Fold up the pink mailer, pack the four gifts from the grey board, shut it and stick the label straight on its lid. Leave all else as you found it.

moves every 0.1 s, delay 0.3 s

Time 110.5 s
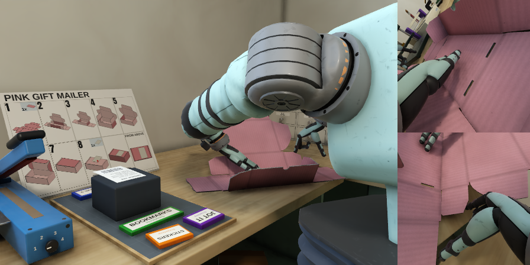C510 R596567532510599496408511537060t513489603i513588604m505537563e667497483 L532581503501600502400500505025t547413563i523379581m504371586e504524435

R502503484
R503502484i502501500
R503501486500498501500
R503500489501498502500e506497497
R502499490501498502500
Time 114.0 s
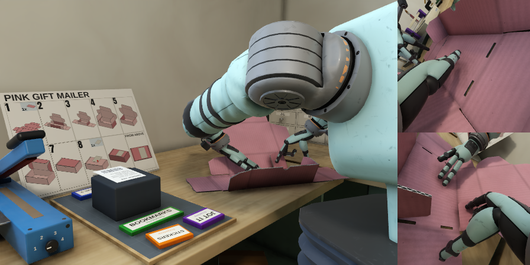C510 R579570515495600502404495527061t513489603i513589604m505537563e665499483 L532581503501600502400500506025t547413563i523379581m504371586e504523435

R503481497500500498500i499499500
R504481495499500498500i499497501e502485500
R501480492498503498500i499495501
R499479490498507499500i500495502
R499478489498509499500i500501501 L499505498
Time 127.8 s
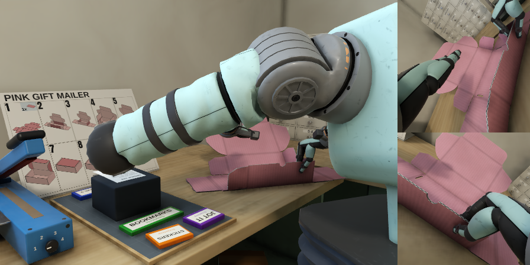C510 R575567487471596506472486595000t513530604i517539604m504539605e664508483 L530553475506593537471537411024t547413563i523379581m504374589e468534388

hold
hold
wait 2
Lt502501501i499501502m500500499
Lt515516510i496508509m499517511
Lt518540525i493519516m499559514
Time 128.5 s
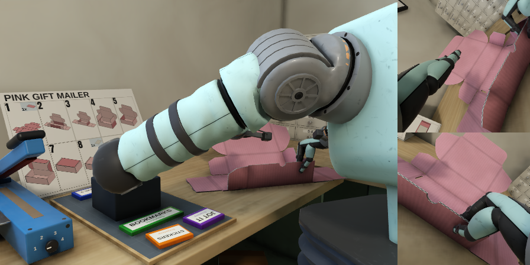C510 R575567487471596506472486595000t513530604i517539604m504539605e664508483 L530552472503592540482540410024t547413563i523379581m504374589e469538387

Lt501564537i492527519m501584487
Lt465578534i494520513m502570462
Lt454564521i497515508m502535459
Lt459541505
Lt481520498
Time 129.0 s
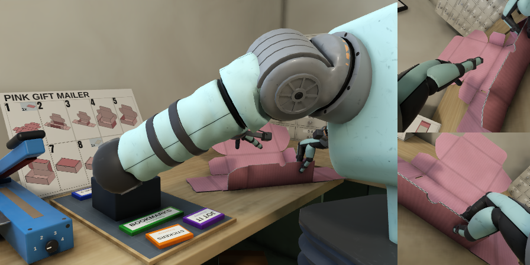C510 R575567487471596506472486595000t513530604i517539604m504539605e664508483 L530553472503592540482540410027t556469598i514403600m504455586e469538387

Lt492509498m501500498
L499504500501499500500t495503499
L497513500503497498500m500500499
L496519500505495497500
L495520500505495497500
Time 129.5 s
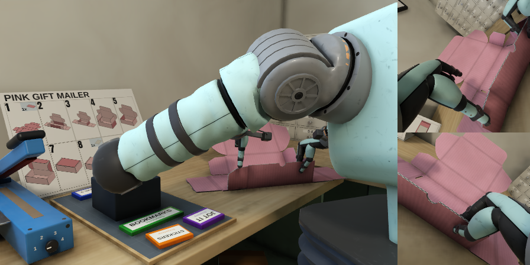C510 R575567487471596506472486595000t513530604i517539604m504539605e664508483 L530553473503592540483540410060t516510604i513411604m505463563e470538386

L495518504504496497500
L495516513
L497511514
L499504506
Rt502529485m501490494 Le497497503
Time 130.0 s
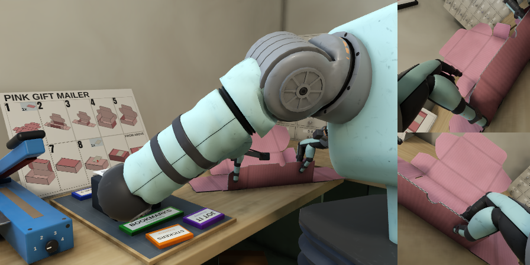C510 R575567487471596506472486595000t512530604i517539604m504539605e664508483 L527564476505588547491547412060t513510603i513411604m505463562e474547380

hold
L500498500
hold
L499499503500502500500
L497498509500505500500
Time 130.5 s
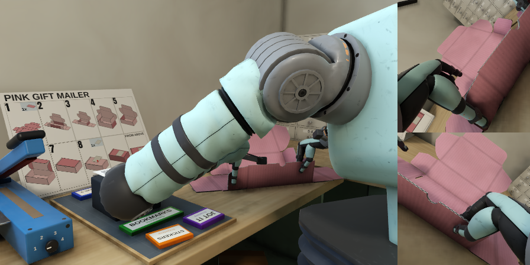C510 R575567487471596506472486595000t512530604i517539604m503539605e664508483 L527565477505588547491547412060t513510603i513411604m505463562e474547381

L497497514500508500500
L500498517500510500500
L502498515500510500500
L503497511500508500500
L504498508500507500500
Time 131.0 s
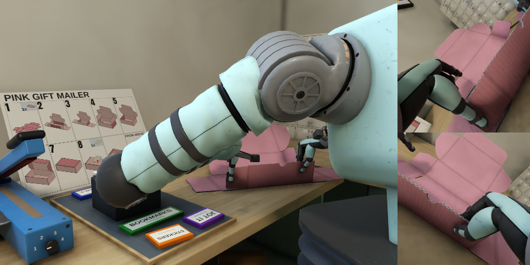C510 R575567487471596506472486595000t512530604i517539604m503539605e664508483 L526565483509588546481547414061t513511603i513411604m505463562e471541386

L504498507500506500500
L505498508500506500500
R501503499 L507499508500506500500
L507499507500506500500
R501503499 L507497507500506500500
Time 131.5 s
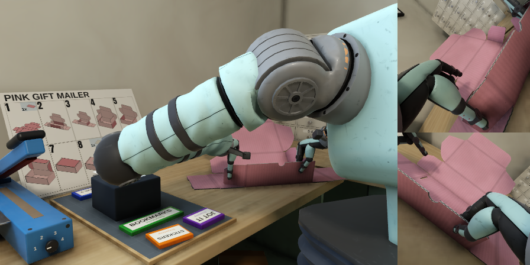C510 R575567487471596506472486595000t513530604i518539605m503539604e663508483 L528564488516588544470547417062t512512603i513411604m505463562e469534392

L508497507500506500500t501498501
R501503499 L510497506500506500500
L510498505500506500500t501497501
R501503498 L510498505500506500500
R501503498 L511498504500506500500
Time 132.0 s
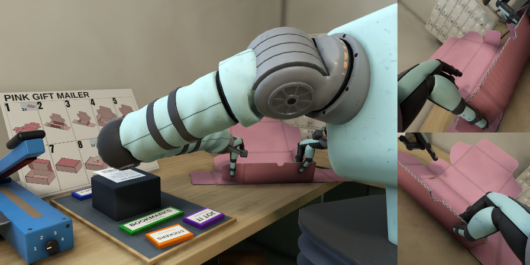C510 R575567487471596506472486595000t513530604i518540605m504538604e663508483 L532564493521588542460547421062t513511603i513411604m505463562e469529398

Rt500529486i497479488m501492496 L511498503500505500500t500498501
L511498502499505500500
R501503498 L511498502499505500500
L511498501500505500500
L511499499500505500500
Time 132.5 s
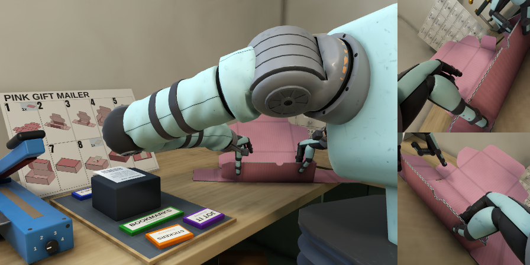C510 R575567487471596506473485595000t514529604i518540605m503537604e663509483 L538564495525588539452547426062t512511603i513411604m505463562e470524404

L511500499500505500500
Rt499530485 L512500499500505500500t501496501
L512500499500505500500
L511499498500504500500t500496501
L511499496500504500500
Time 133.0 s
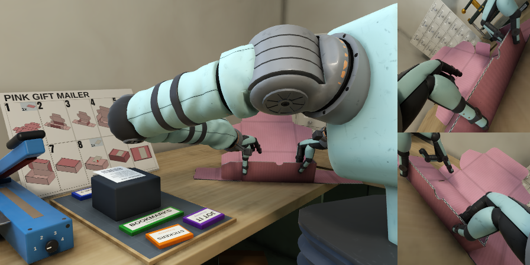C510 R575567488471596506473485595000t514529604i518540605m503537604e663509483 L544564495529588537445547431062t513511603i513411604m505463562e471520409

L511499495500504500500
L510498494500504500500
Rt498530485 L510498493499503500500
L509499492499503500500t499500500
L508500492500503500500t500502500
